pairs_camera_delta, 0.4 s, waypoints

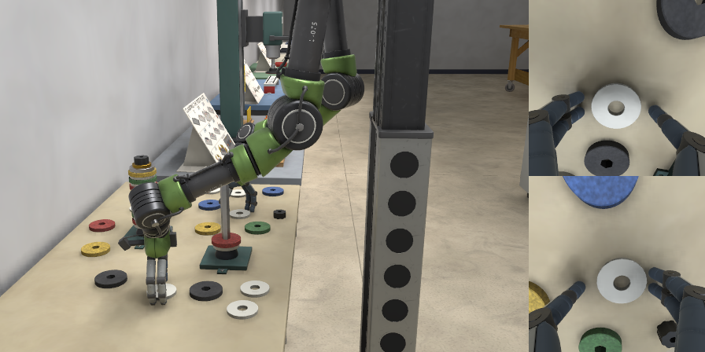R -82 111 1754, 2 96 29, 69 -22 69, 85, tips 0 -52 145, 12 50 146, -12 50 147. L -237 255 1285, 1 96 29, -5 -29 96, 87, tips 0 52 145, 12 -51 146, -12 -51 146. Base. Camera 631, -1 -96 -29

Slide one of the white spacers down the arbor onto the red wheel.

R: position x=+2 y=-1 z=+3 rotation rx=-0.4 ry=-0.1 rz=+0.2 grip=-15 thumb thumb_x=+0 thumb_y=+9 thumb_z=+0 index index_x=+0 index_y=-7 index_z=+0 middle middle_x=+0 middle_y=-7 middle_z=+0 | L: position x=+0 y=+1 z=+1 rotation rx=+0.3 ry=+0.0 rz=-0.1 grip=+1 thumb thumb_x=+0 thumb_y=+0 thumb_z=+0 index index_x=+0 index_y=+0 index_z=+1 middle middle_x=+0 middle_y=+0 middle_z=+0 | base forward=+0 left=+0 turn_left=+0.0
